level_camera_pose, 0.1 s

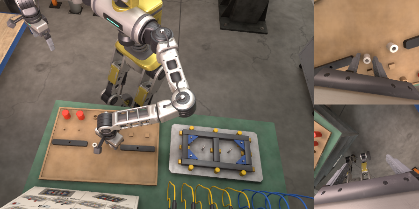R -461 806 804, 0 100 0, -75 0 66, 110. L -142 1003 398, 0 100 0, -82 -1 57, 37. Base. Camera 1032, 5 85 52, 100 -6 0
R385701451500600500425500566110 L465751349500600500418499557037 B500500500

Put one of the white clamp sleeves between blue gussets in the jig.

L465751349500600500418499558000
